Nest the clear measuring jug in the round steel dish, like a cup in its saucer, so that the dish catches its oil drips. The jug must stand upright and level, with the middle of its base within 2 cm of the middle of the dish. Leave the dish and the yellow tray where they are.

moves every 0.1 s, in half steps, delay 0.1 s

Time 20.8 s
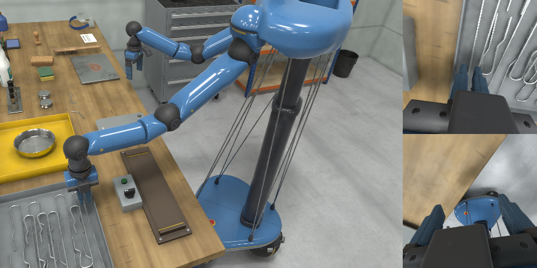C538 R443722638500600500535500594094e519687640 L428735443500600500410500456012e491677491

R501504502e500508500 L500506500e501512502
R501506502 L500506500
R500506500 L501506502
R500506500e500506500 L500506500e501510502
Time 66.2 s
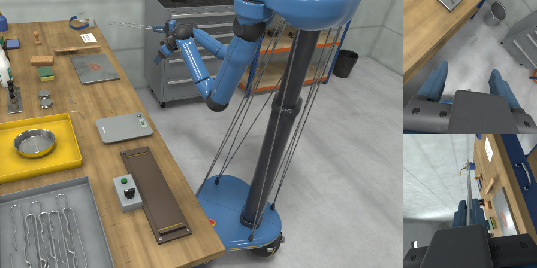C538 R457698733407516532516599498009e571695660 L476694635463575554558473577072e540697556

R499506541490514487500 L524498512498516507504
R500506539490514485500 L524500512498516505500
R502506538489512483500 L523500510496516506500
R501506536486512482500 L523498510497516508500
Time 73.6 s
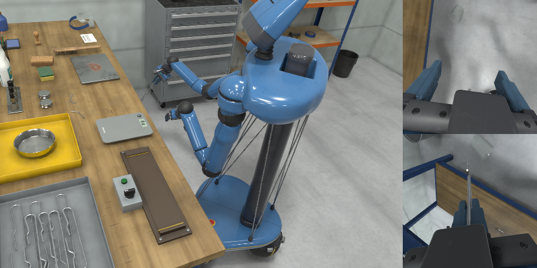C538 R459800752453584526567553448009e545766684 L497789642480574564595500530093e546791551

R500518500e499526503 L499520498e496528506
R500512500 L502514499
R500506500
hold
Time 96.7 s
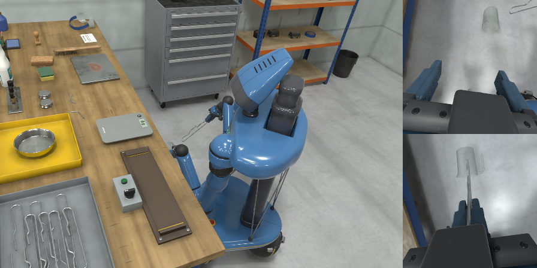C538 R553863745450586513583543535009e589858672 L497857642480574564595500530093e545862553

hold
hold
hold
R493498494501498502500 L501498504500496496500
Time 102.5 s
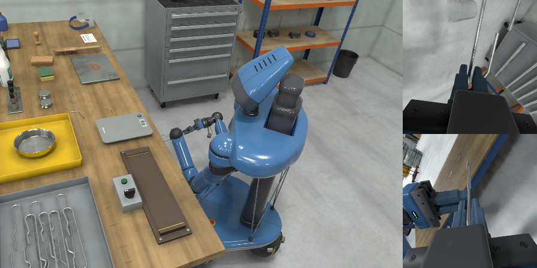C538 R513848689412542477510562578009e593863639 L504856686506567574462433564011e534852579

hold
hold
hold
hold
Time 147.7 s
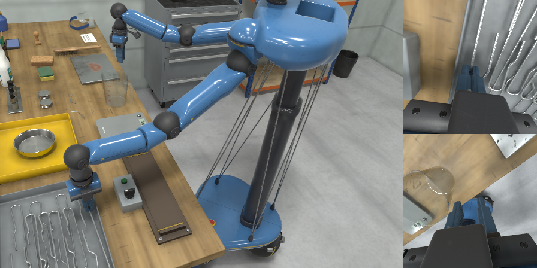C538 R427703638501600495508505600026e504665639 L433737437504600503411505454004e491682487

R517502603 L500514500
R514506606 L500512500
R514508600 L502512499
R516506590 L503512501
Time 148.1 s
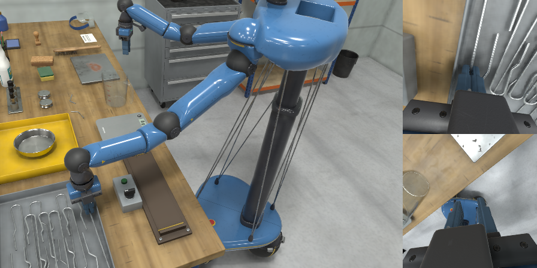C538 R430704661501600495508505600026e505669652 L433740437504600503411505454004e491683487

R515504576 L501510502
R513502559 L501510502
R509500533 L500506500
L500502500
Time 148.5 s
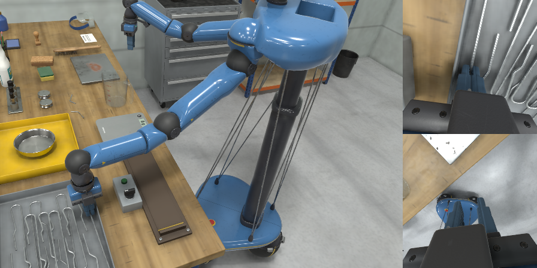C538 R434705676501600495508505600026e507670661 L433743437505600502411505454004e492684487

L500500500
hold
hold
hold
hold
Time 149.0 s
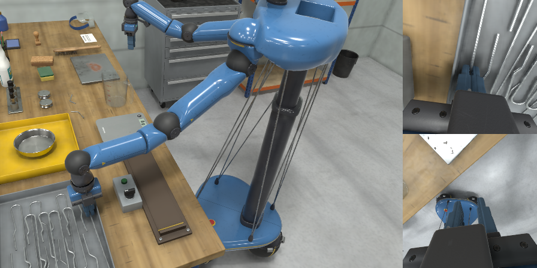C538 R434705676501600495508505600026e507670661 L433743437504600502411505454004e491683487

R500500500
L499500503
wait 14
L502502499
L502506499
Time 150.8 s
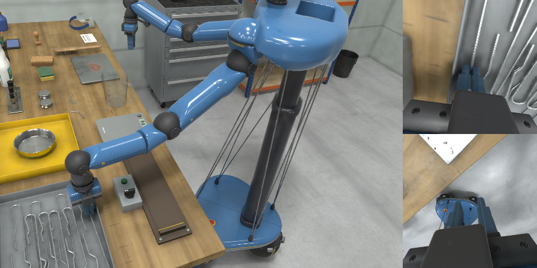C538 R434705676501600495508505600026e507670661 L432743437504600502411505454004e491683487

L500508500
hold
L500500500
hold
hold
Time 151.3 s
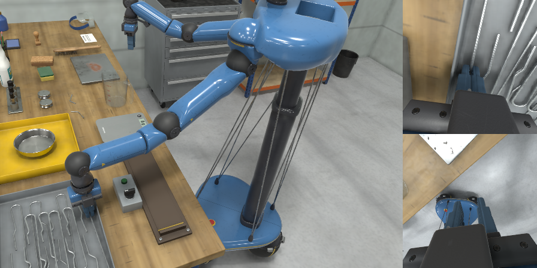C538 R434705676501600495508505600026e507670661 L432744437505600502411505454004e491683487

L501500502502500499515
L501500502502500499505
L500498500
hold
hold
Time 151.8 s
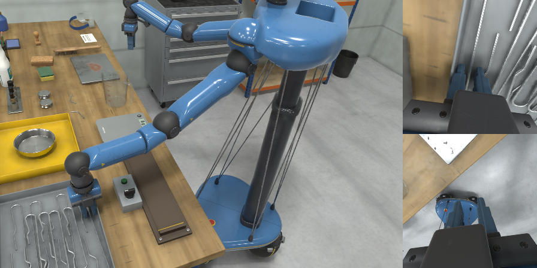C538 R434705676501600495508505600026e507670661 L432744437505600502411506454019e491682487

hold
hold
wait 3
L500494500
L500484500
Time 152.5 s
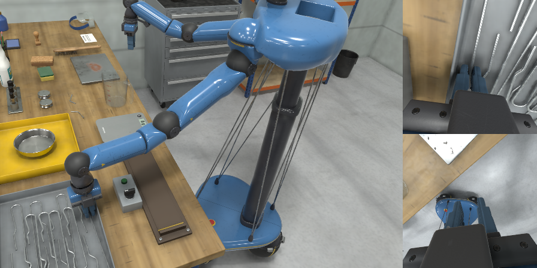C538 R434705676501600495508505600026e507670661 L432744437505600503411506454009e491682487

L500472500
L500460500
L499450498
L497444499
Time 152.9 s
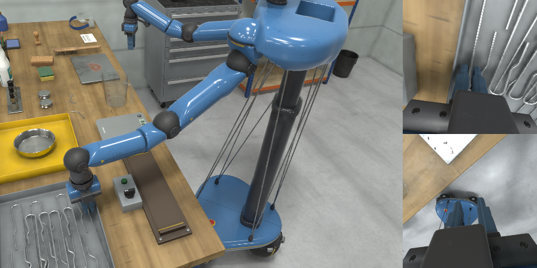C538 R434705676501600495508505600026e507670661 L432739437505600503411506454009e491682487

L500456500
L500478500
hold
hold
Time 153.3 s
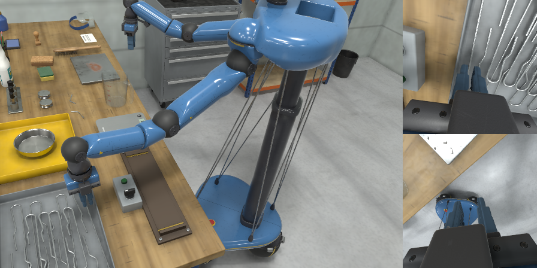C538 R434705676501600495508505600026e507670661 L432730437505600503411505454009e490680486

hold
L488492513499508503500
L472484528496516506500
L462484539494520507500
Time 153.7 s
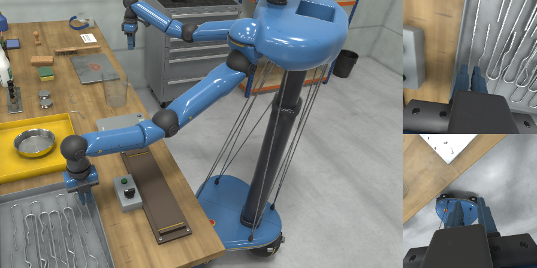C538 R434705676501600495508505600026e507670661 L430729439503600502410504458009e490680487

L458486547495524509500
L455488554493528509500
L455488559493530509540
L459488564493530509540
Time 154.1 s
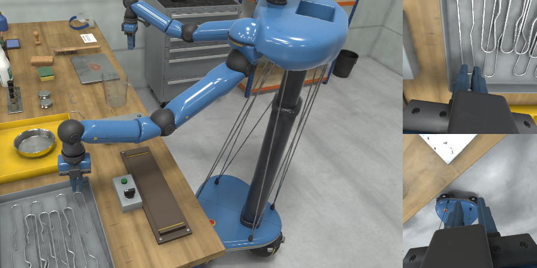C538 R434705676501600495508505600026e507670661 L420726450497600496403496476009e487685494

L462488567493530509540
L465492570493530509540
L468492571493530509540
L472492571493530509500
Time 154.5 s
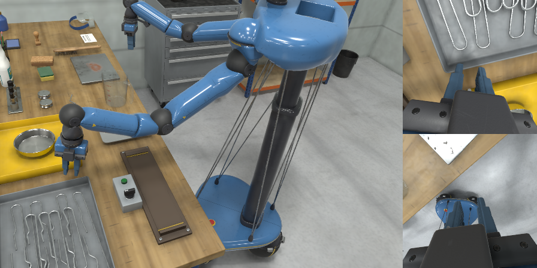C538 R434705676501600495508505600026e507670661 L412724465488599493401488500031e486691503

L477492573493530509500
L482492574493530509500
L485492575493530509500
L489492575493530509500
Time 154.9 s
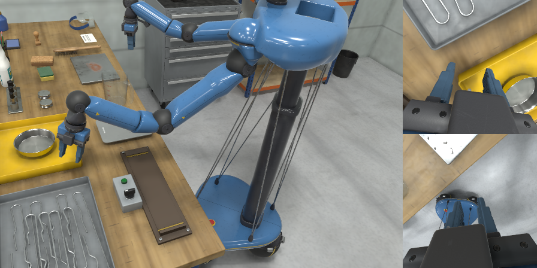C538 R434705676501600495508505600026e507670661 L407722482479597491405482524049e487698512

L492492578493530509500
L497492579493530509500
L501492577493532509500
L505492578493532509500
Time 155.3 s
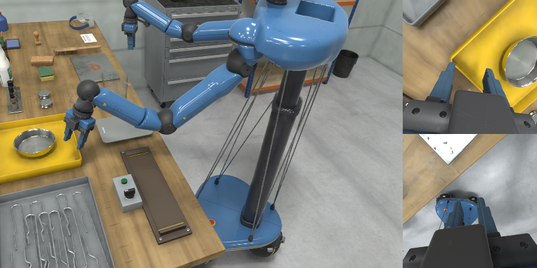C538 R434705676501600495508505600026e507670661 L406720499469595491415477547049e489705521

L509492578492530507500
L514494578492530507500
L516494580493530509500
L520492578493530509500
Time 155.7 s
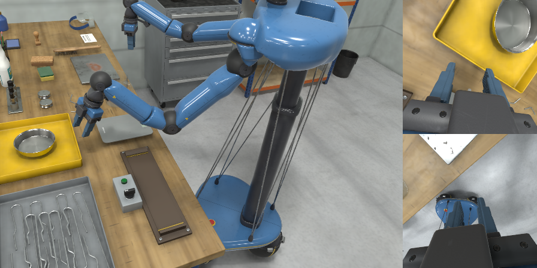C538 R434705676501600495508505600026e507670661 L408718517461592493430475567049e494711530

L524492577493530509500
L528494577493530509500
L530494576493530509500
L534492575493530509500
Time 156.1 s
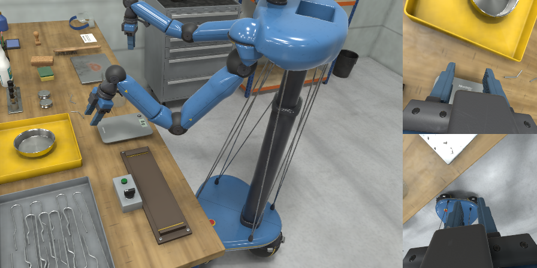C538 R434705676501600495508505600026e507670661 L414717534453588498449475583049e501717537

L540490573493530509500
L543490569492530512500
L544490568492530512500
L548492567493530509500
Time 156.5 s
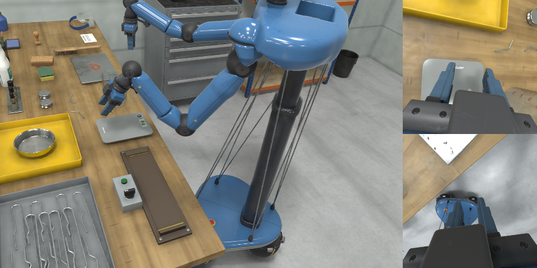C538 R434705676501600495508505600026e507670661 L423715550446584504472478593049e509723543

L549492564493528509500
L552492561492528512500
L553492558492530512500
L555492558492530512500
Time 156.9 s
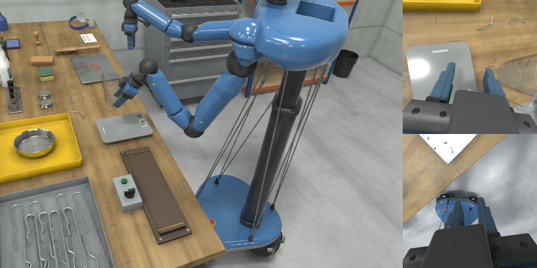C538 R434705676501600495508505600026e507670661 L435713564440580511496483598049e519727547

L554492556492530512500
L554492554494530511500
L554492554494530511500
L551494553492528512500
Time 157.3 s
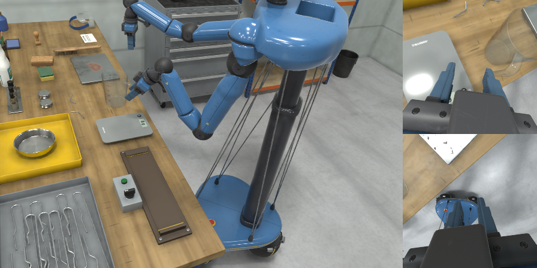C538 R434705676501600495508505600026e507670661 L447711577437575521520489597049e529731548

L544496551493528514500
L531500550494528513500
L515504550494524511500
L493512542495518509500
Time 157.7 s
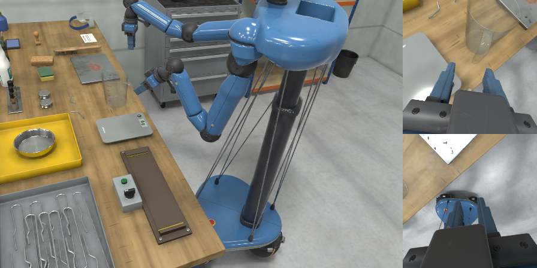C538 R434705676501600495508505600026e507670661 L455711588435570530540498591049e537733548

L476516531497510503500
L479510517501504502500
hold
hold
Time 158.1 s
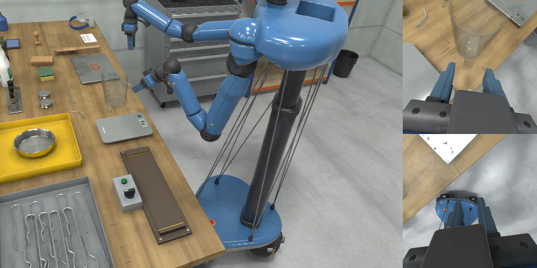C538 R434705676501600495508505600026e507670661 L452713594435568533546501589049e537733549

L502498499500500500500
L500500500
L494506502
L489512504
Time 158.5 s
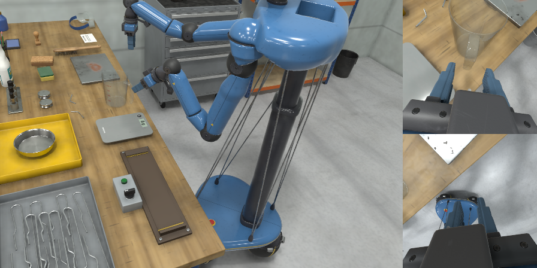C538 R434705676501600495508505600026e507670661 L452714594435568534546501589049e537733549

L484516508500502500500
L482518509
L480520510
L480522510500502500490
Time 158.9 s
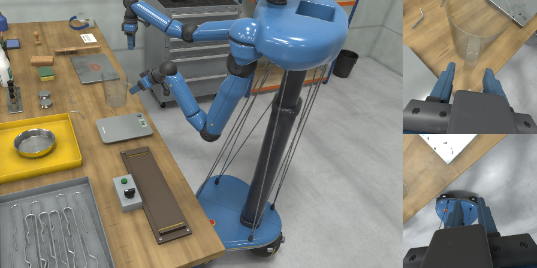C538 R434705676501600495508505600026e507670661 L448718596436568534547501588049e537733549

L478522511
L478522511
L482520509
L484518508500502500500
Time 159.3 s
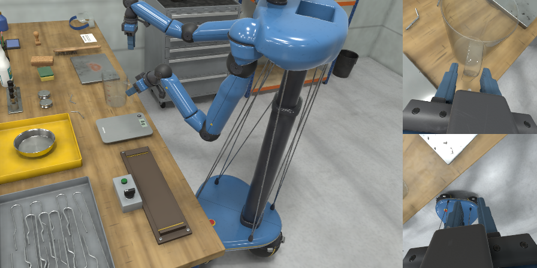C538 R434705676501600495508505600026e507670661 L443723598436569535548501588039e536732549

L484516508
L487514505
hold
L500500500
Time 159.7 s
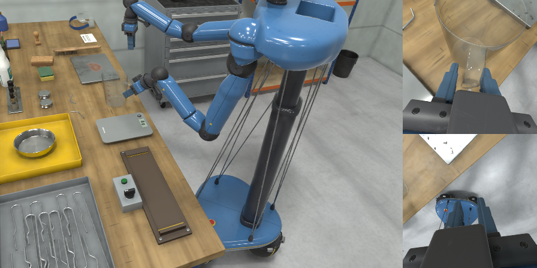C538 R434705676501600495508505600026e507670661 L440726600436569535549501587039e535732549

hold
hold
L498500501
L496500501500500500460
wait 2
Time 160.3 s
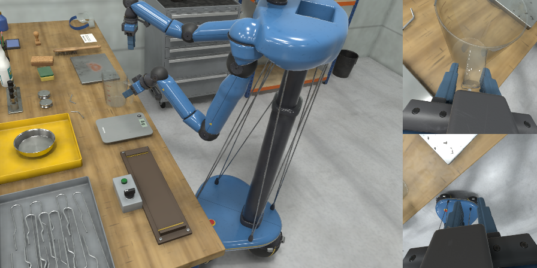C538 R434705676501600495508505600026e507670661 L439726600436568535549501587039e535732550

hold
hold
hold
L501498502
hold
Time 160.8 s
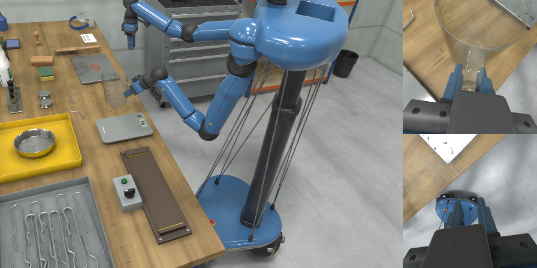C538 R434705676501600495508505600026e507670661 L439726600436569535549501587026e535732550

hold
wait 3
L500494500
L500490500
L500486500
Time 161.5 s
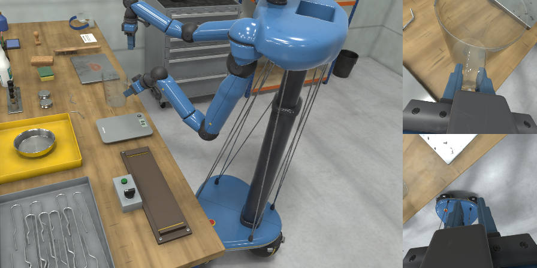C538 R434705676501600495508505600026e507670661 L439726600436569535549501587026e535732550

L500484500
L502488499
L502494499
hold
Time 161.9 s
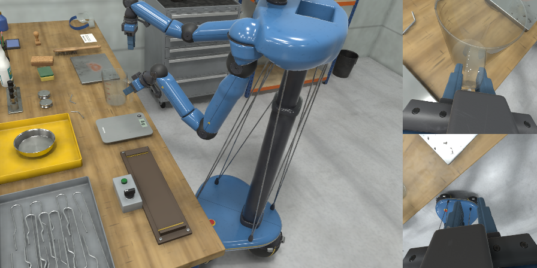C538 R434705676501600495508505600026e507670661 L439723600436569535549501587026e533732551

hold
L500498500501500502500
hold
hold
L502498499
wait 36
L499494498
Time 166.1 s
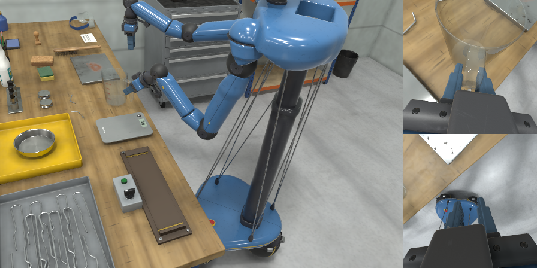C538 R434705676501600495508505600026e507670661 L439723600436569535549501587026e533732551

L498490494501498502500
L495484493501496502500
L494482491500496500500
L492480490500494500500
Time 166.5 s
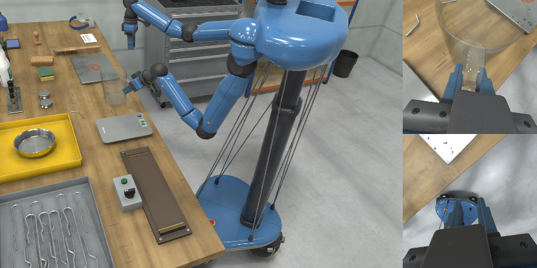C538 R434705676501600495508505600026e507670661 L438721599435568534547501588026e532731551

L491478488501494502500
L490478485501494502500
L486478480501492502500
L482476477501492502500
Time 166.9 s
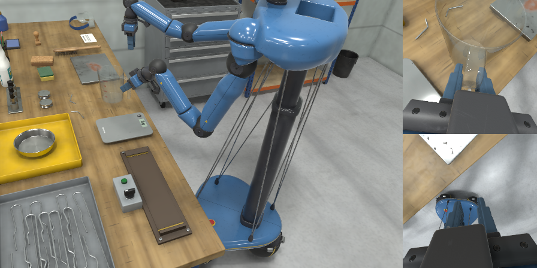C538 R434705676501600495508505600026e507670661 L436717596434568531543501590026e529730552

L482476475500492500500
L478476472500492500500
L476478467501490502500
L473480464501490502500
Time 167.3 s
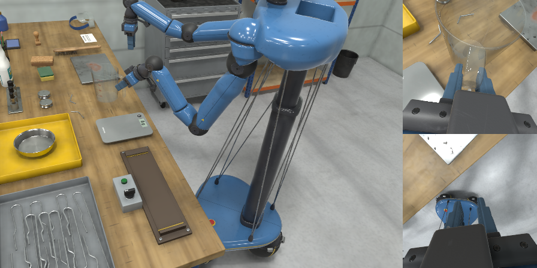C538 R434705676501600495508505600026e507670661 L431712590432568527537501593026e524729553

L471482460501490502500
L468484457501490502500
L464484452499488503500
L462486448499488503500
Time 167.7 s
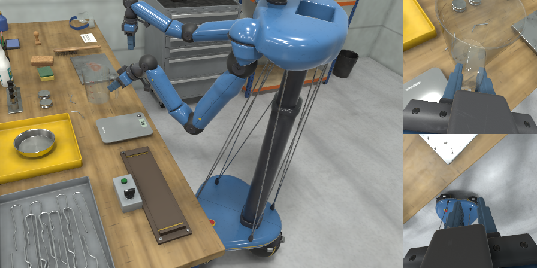C538 R434705676501600495508505600026e507670661 L424708581430568521529500596026e519727552

L462488446501490502500
L461490445500490500500
L458492443500488500500
L457494442501488502500
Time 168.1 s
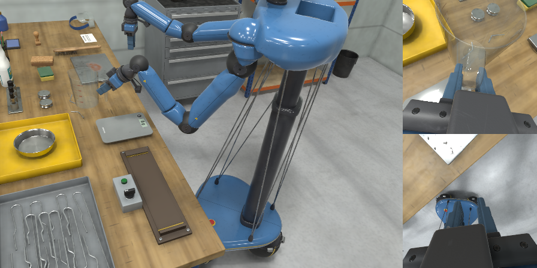C538 R434705676501600495508505600026e507670661 L415706569428568515521501598026e512724549

L458496437499488503500
L458498437499488503500
L456498438501488502500
L458502437501488502500
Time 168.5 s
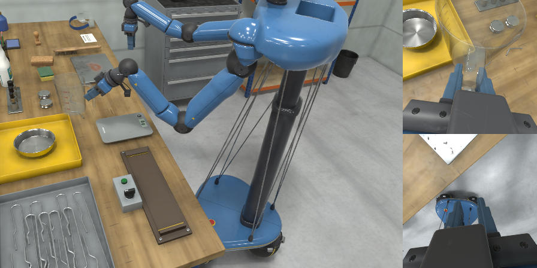C538 R434705676501600495508505600026e507670661 L405706555427568508512501599026e507721545

L460502438501490502500
L464502441499490503500
L464502441499490503500
L465504443500490500500
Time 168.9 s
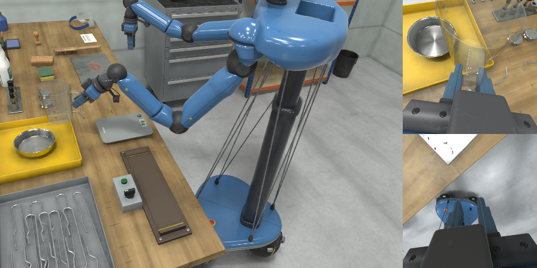C538 R434705676501600495508505600026e507670661 L395707542426567502504501600026e502718540

L468502446500490500500
L469502450499490503500
L473504453499490503500
L474504456501492502500
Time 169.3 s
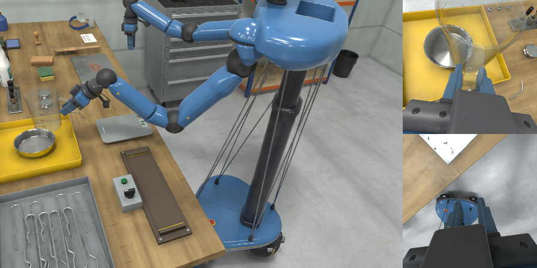C538 R434705676501600495508505600026e507670661 L388708530426567497496501600026e497715536

L476502460501494502500
L481502462501494502500
L482500466499494503500
L484500472498494501500
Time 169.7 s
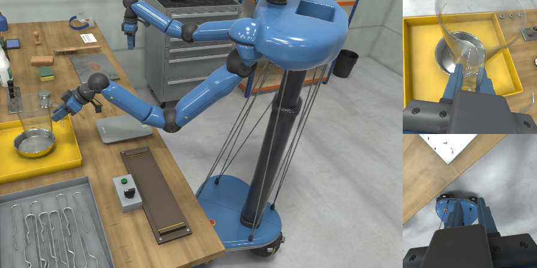C538 R434705676501600495508505600026e507670661 L382710521426567493491500600026e494712533

L487500477500494500500
L491500482
L495500487501498502500
hold
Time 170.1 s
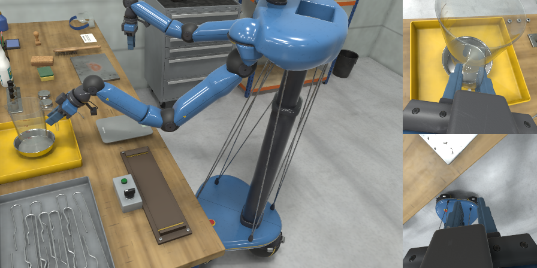C538 R434705676501600495508505600026e507670661 L379710516427567491488501599026e492709531

hold
L500496500498500501500
hold
hold
L502500499
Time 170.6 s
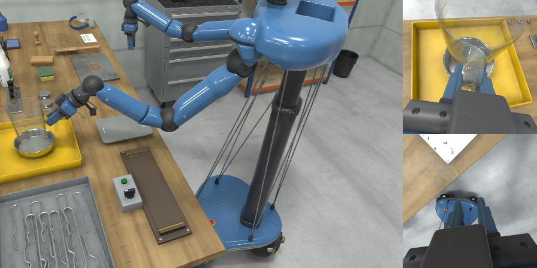C538 R434705676501600495508505600026e507670661 L379710516427567490488501599026e492709531

L503502501
L503506501
L503508501
L502510499
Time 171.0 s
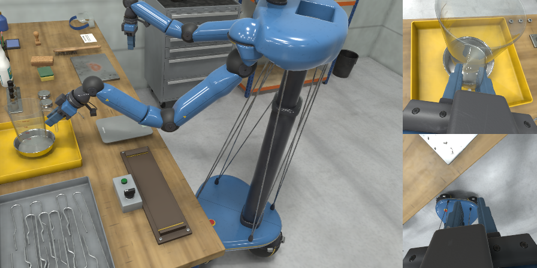C538 R434705676501600495508505600026e507670661 L379711516426567490488501599026e492710531

L502510499
L502510499
L503508501
L501508502
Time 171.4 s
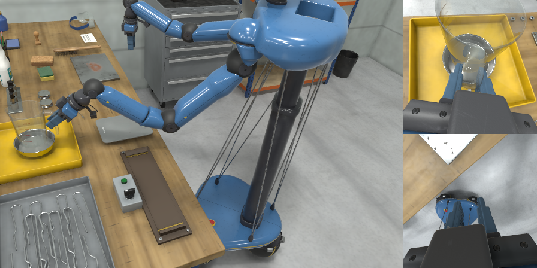C538 R434705676501600495508505600026e507670661 L379714516427567490488501599026e493711531

L501508502499500503500
L502508499
L502508499501500502500
L502510499
